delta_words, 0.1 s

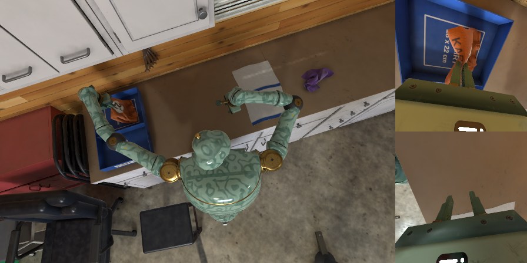R 58 1112 515, -18 97 17, -36 -23 91, 39. L -653 1085 549, 9 99 15, 95 -12 28, 5. Base. Camera 1246, -10 94 32, 99 11 0

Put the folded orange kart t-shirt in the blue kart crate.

R right 0 L left 19 down 12 away 1 tipaway 2 tipleft 2 close 5 B500500500
